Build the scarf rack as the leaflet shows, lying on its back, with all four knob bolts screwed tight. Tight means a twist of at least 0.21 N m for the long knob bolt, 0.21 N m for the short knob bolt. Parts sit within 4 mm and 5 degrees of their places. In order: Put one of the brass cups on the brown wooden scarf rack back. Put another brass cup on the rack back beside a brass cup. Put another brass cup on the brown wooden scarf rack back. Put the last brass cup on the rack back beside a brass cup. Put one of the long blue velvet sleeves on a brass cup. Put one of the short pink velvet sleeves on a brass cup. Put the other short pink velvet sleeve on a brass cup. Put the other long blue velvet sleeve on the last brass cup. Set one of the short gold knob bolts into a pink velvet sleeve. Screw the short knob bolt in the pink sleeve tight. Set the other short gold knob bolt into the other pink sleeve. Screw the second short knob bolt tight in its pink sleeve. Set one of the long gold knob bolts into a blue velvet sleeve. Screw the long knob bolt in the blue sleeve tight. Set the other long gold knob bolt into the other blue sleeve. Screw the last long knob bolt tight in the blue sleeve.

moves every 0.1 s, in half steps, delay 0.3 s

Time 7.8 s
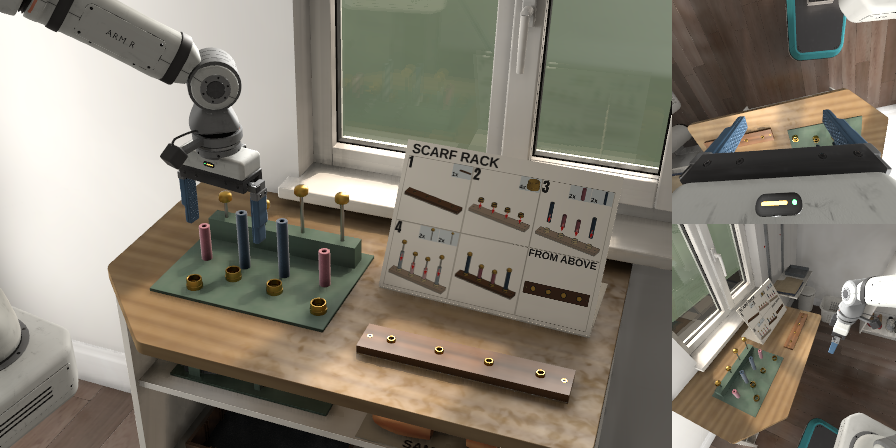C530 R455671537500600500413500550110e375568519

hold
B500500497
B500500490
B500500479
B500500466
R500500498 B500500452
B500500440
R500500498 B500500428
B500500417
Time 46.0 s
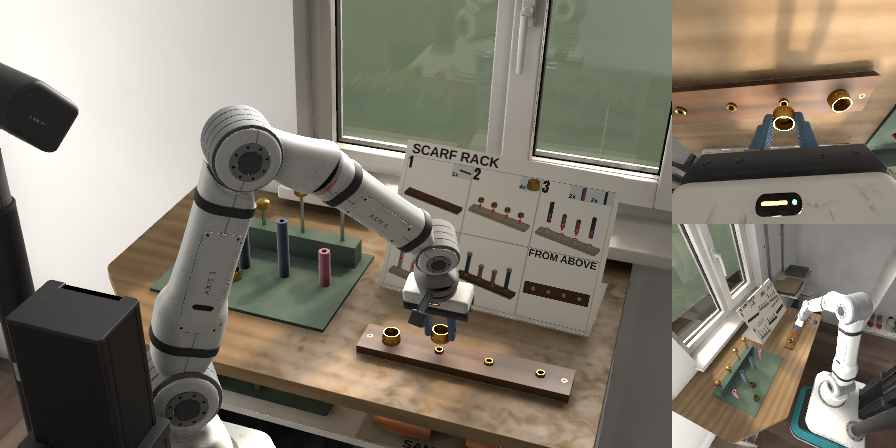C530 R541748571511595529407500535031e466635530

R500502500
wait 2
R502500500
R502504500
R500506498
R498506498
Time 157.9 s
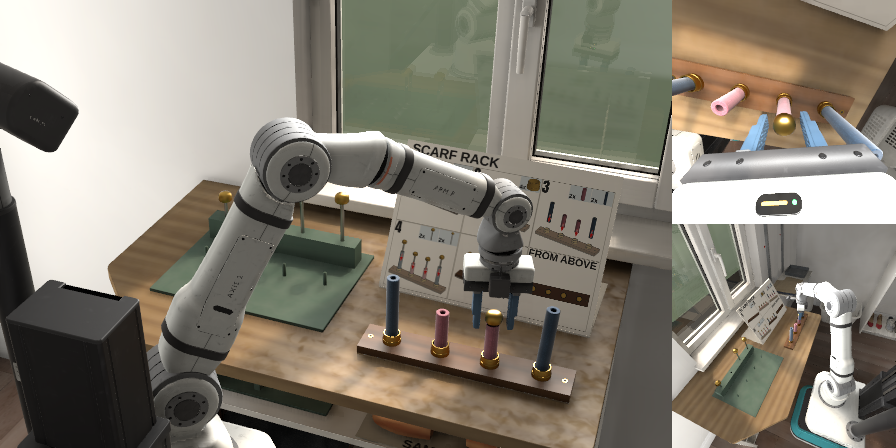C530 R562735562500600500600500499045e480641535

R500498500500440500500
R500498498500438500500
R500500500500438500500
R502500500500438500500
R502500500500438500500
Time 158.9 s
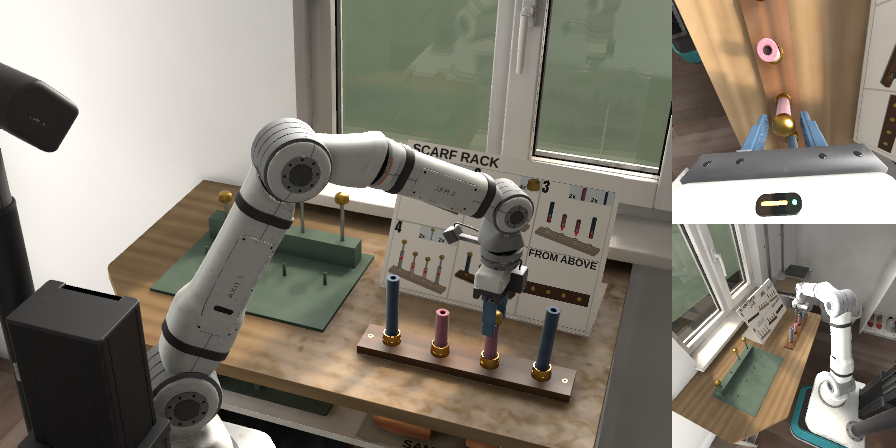C530 R562735563499600500536500593045e481642535

R500500500500440500500
R500500500500440500500
R500500500500438500500
R500500500500438500500
R500500498500438500500
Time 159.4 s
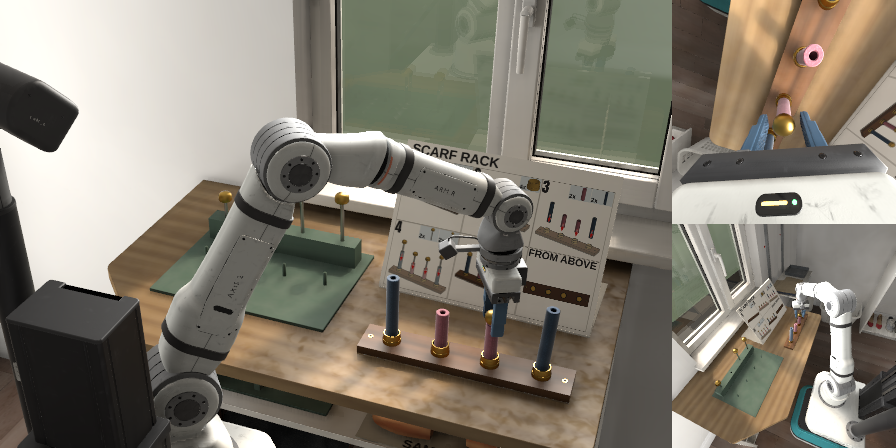C530 R562735563499600500484500599045e481642535

R500500498500438500500
R500500500500450500500
R500498500500474500500
hold
R500500500
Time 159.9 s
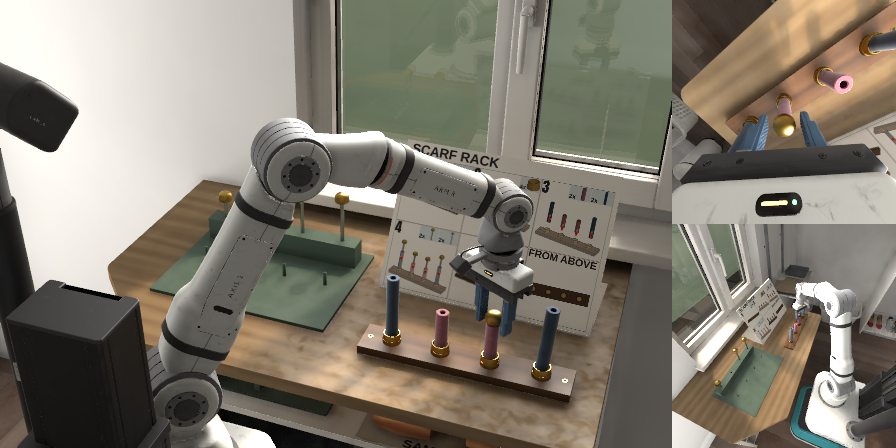C530 R562735563499600500429500570045e481642535

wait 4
R500500500500500500495
hold
hold
hold
R500498500500500500495
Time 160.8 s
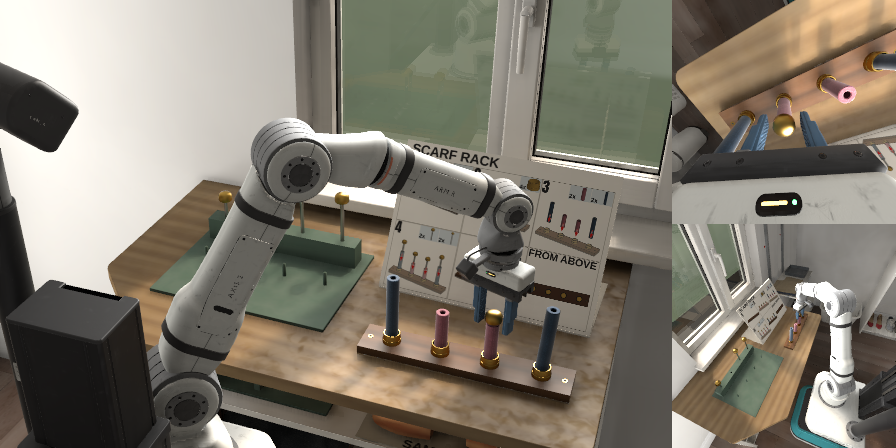C530 R562735563499600500425500566045e481642535

hold
R500500500500500500495
hold
R500500500500500500495
hold
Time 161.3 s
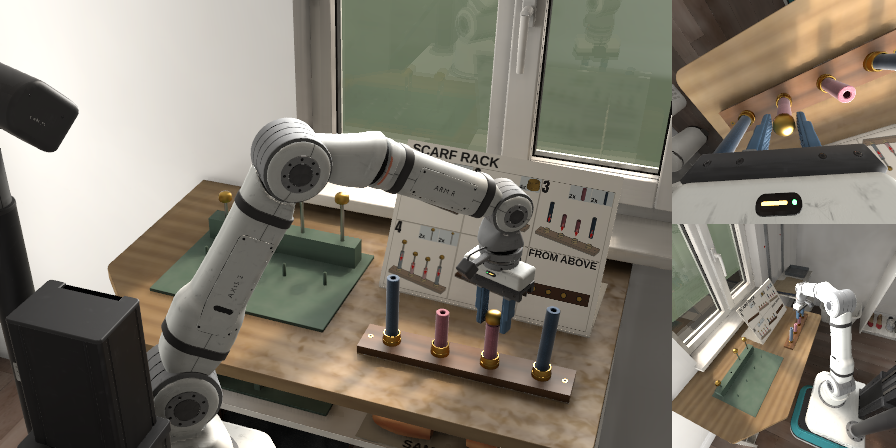C530 R562735563499600500425500566030e481642535

R500498500500500500495
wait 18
R500498500500516500500
R500498500500546500500
R500500500500570500500
R500500500500580500500
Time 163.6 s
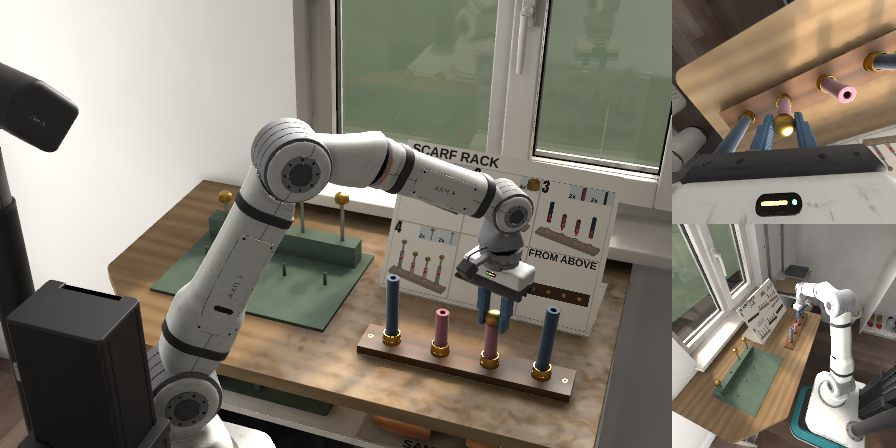C530 R562735563499600500425500567029e481642535

R500500500500580500500
R500500500500580500500
R500500500500580500500
R500500500500580500500
R500500500500580500500
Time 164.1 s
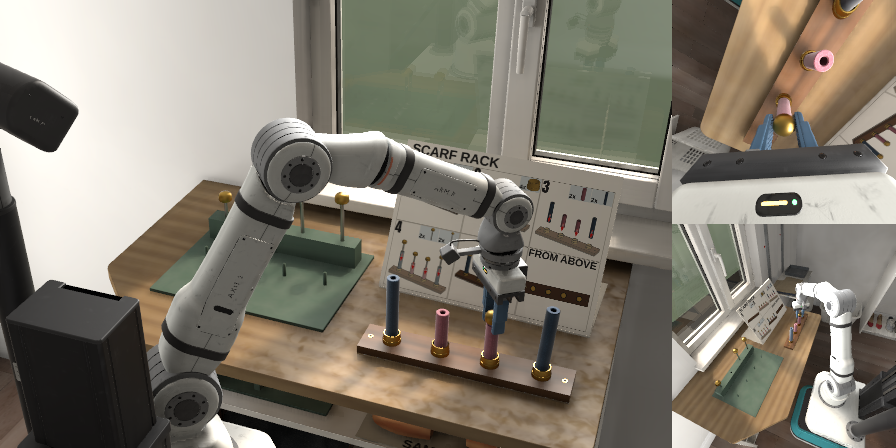C530 R562735563499600500482500598029e481642535

R500500500500580500500
R500500500500580500500
R500500500500580500500
R500500500500580500500
R500500500500578500500
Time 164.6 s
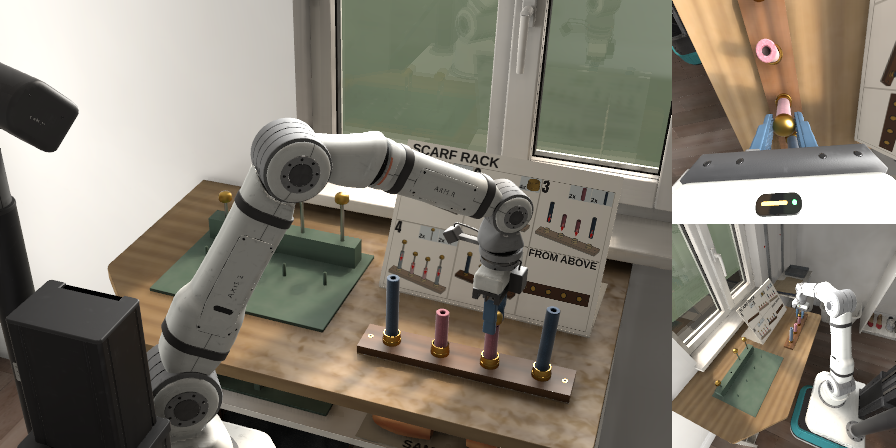C530 R562735563500600501554500584029e481642535

R500500500500578500500
R500500500500580500500
R500500500500580502500
R500500500500580502500
R500498500500580500500
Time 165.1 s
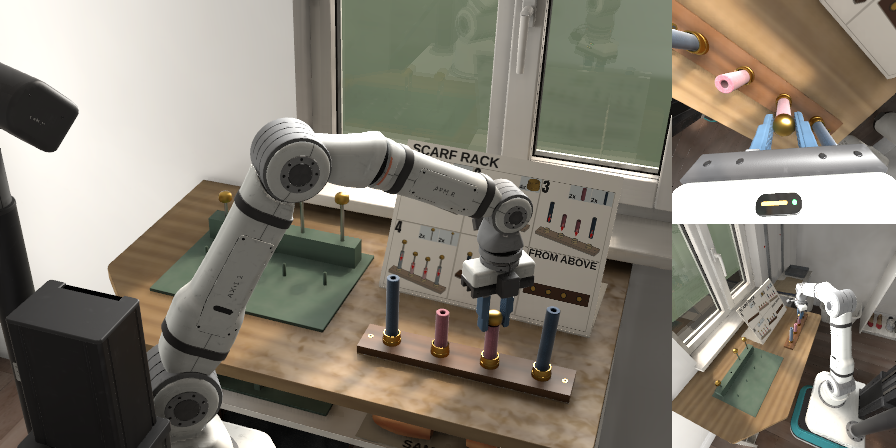C530 R563735563500600501598500518029e481641535

R500498500500580500500
R500498500500580500500
R500498500498566500500
R500498500500534500500
hold
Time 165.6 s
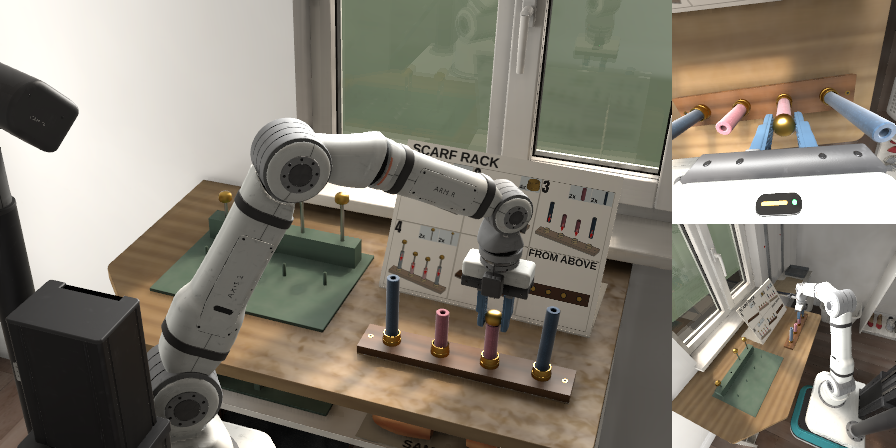C530 R562735563500600501584500446029e481641535

R500498500500500500500
hold
R500500500500500500516
hold
hold
hold
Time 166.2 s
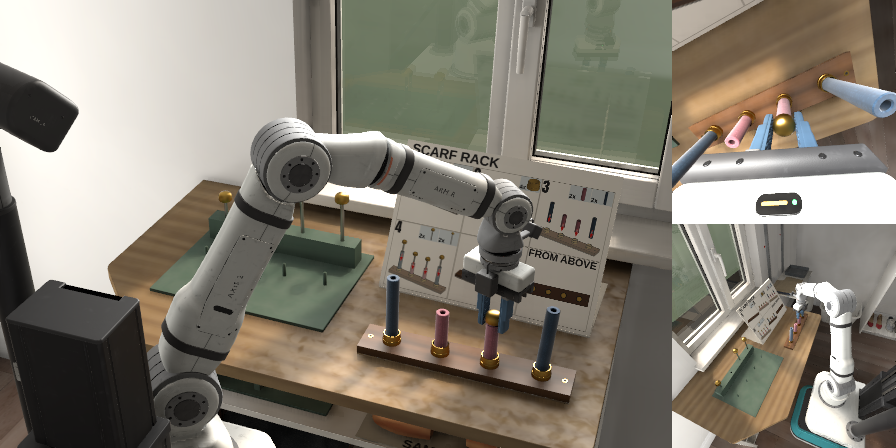C530 R562735562500600500575500434031e481641535

hold
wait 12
R500500500500488500500
R500500500500464500500
R500500500500446500500
R500498500500438500500
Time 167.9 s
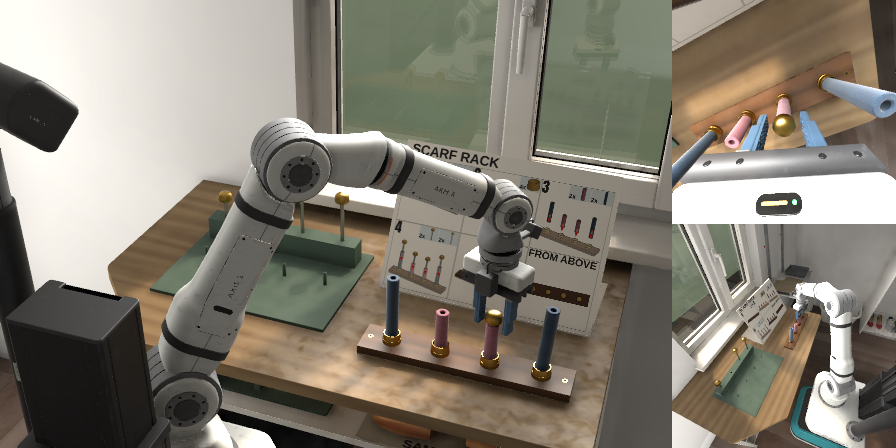C530 R562735562500600500576500435045e481642535

R500498500500438500500
R500500500500438500500
R500500500502438500500
R500500500502438500500
R500500498500438500500
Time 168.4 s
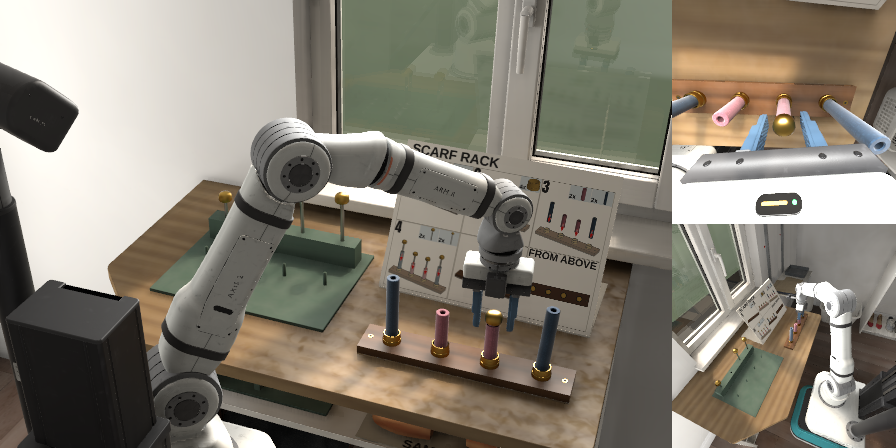C530 R563735563500600500599500487045e481642535

R498500500500438500500
R500500500500440500500
R500498500500440500500
R500500500500438500500
R500500500500438500500
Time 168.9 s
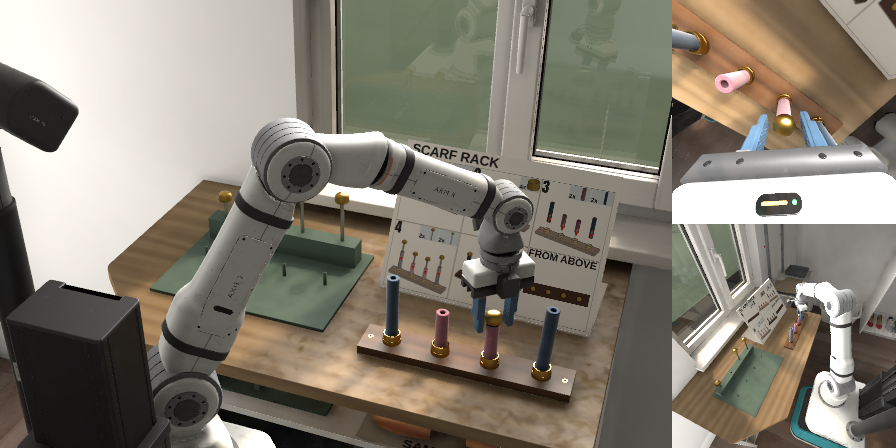C530 R562735563499600501592500538045e481642535

R500500500500438500500
R500500500500438500500
R498498500500438500500
R498498500500438500500
R500500500500438500500
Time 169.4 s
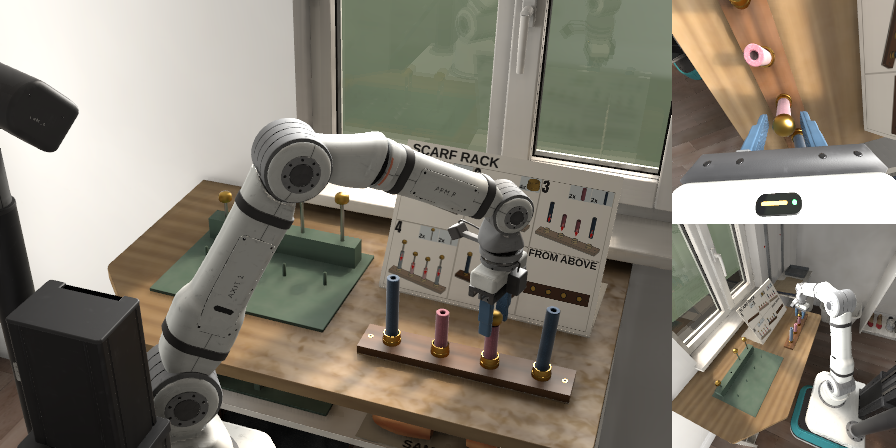C530 R562735563499600501556500583045e481642535

R500500500500438500500
R500500500500438500500
R500500500500440500500
R502500500500440500500
R502500500500438500500
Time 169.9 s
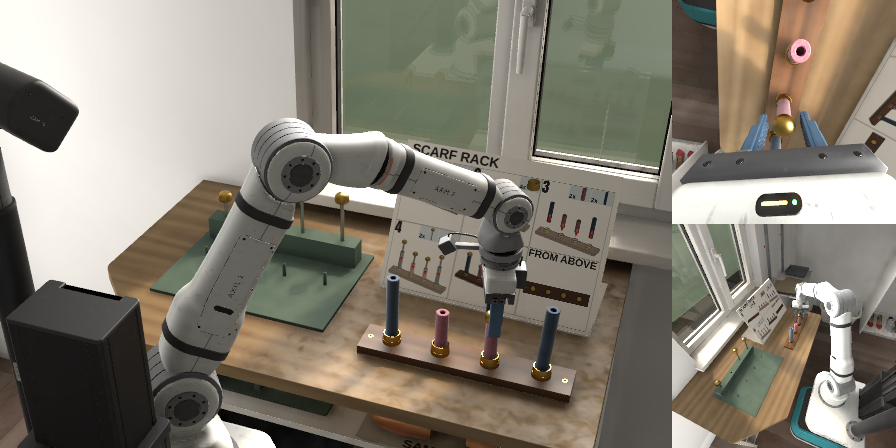C530 R562735563499600500496500600045e481642535

R500498498500438500500
R500500500500438500500
R500500500500438500500
R500500500500450500500
R498498500500474500500
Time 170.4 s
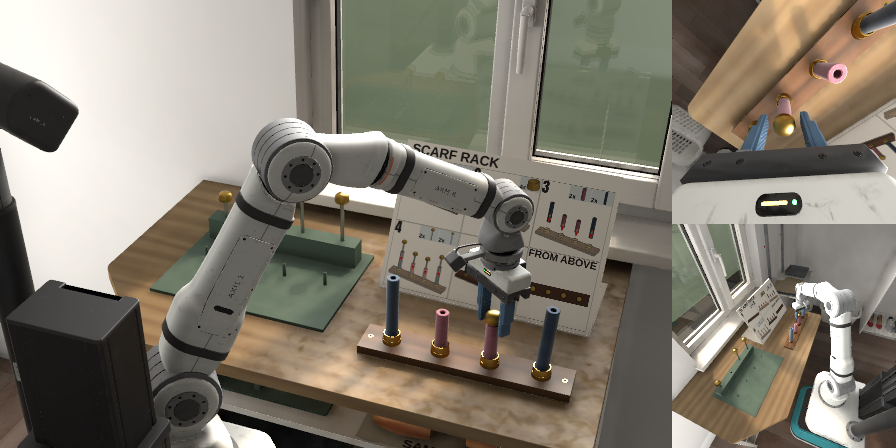C530 R562735563499600500442500581045e481642535

hold
R500500500
hold
hold
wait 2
R500500500500500500495
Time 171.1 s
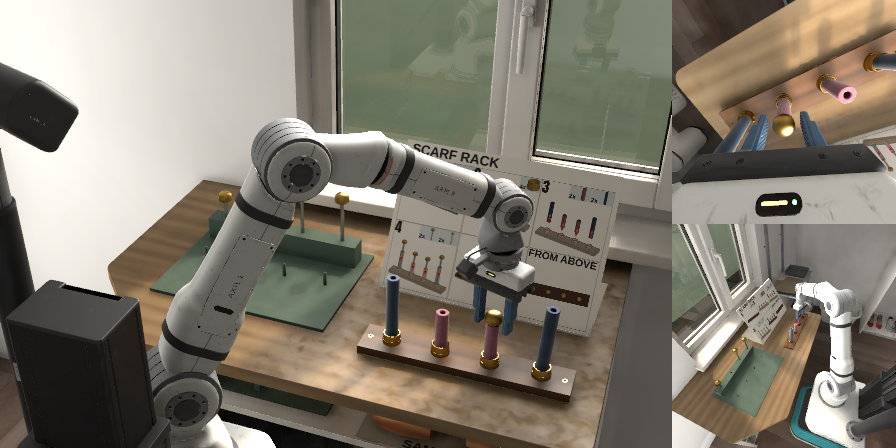C530 R562735563499600499425500566045e481642535

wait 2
R500500498500500500495
hold
R500498500500500500495
hold
R500500500500500500495
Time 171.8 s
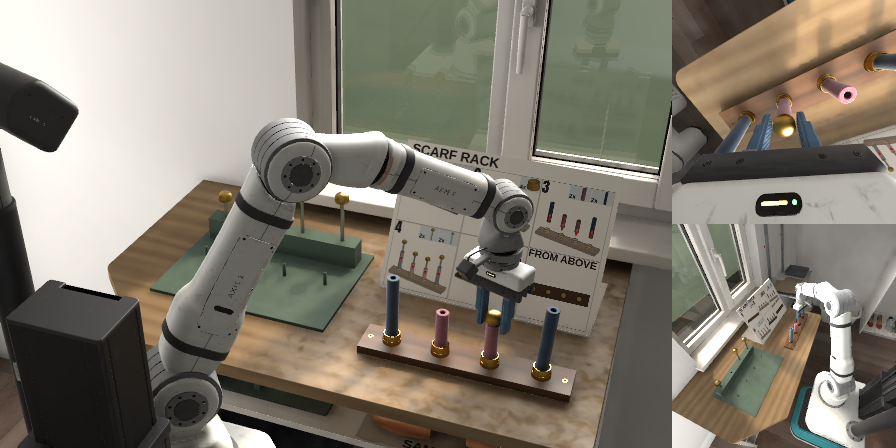C530 R562735562499600499425500566035e481642535

hold
R500500500500500500495
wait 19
R500500500500516500500
R500500500500546500500
R500500500500570500500
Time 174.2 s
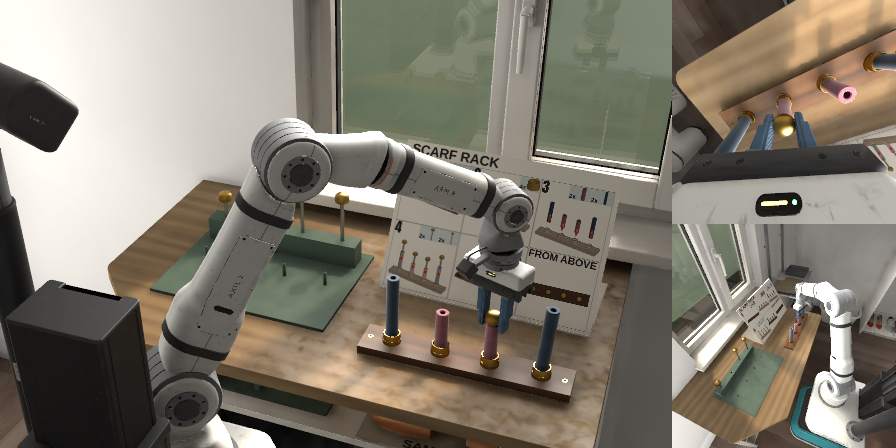C530 R562735563499600499425500566029e481642535

R500500500500580500500
R500500500500580500500
R500500500500580500500
R500500500500580500500
R500500500500580500500
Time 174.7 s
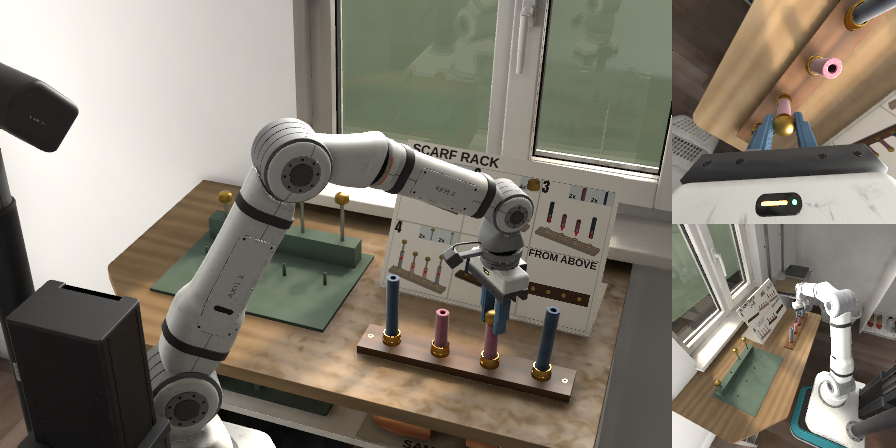C530 R562735563499600500468500595029e481642535

R500500500500580500500
R500500500500580500500
R500500500500580500500
R500500500500580500500
R500500500500580500500
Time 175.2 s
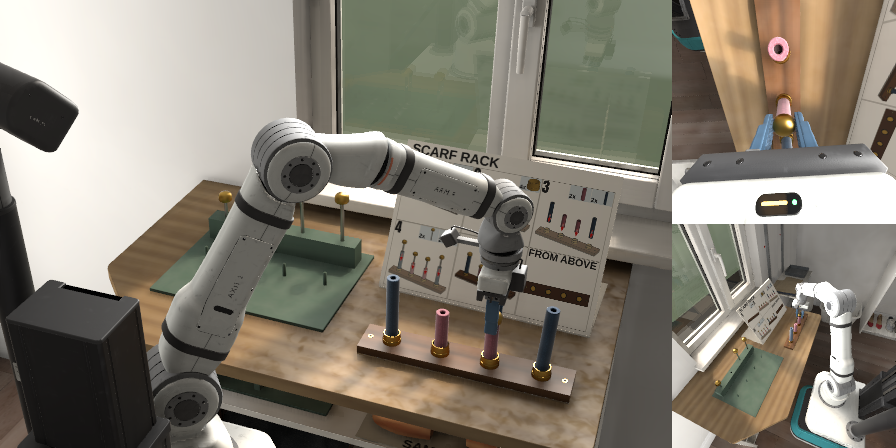C530 R562735563499600501548500588029e481642535

R500500500500580500500
R500500500500580500500
R500500500500578500500
R500500498500578500500
R500500498500580500500
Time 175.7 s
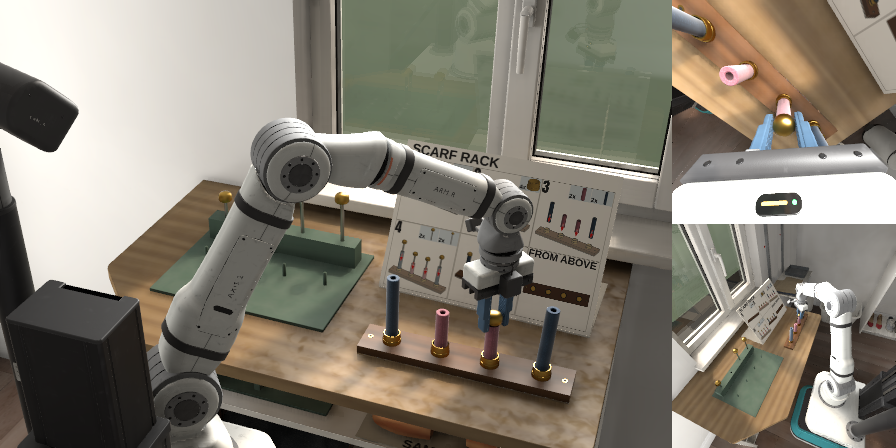C530 R562735563500600501595500532029e481641535

R500500498500580502500
R500500500500580502500
R500500500500580500500
R500500500500566500500
R500500500500534500500
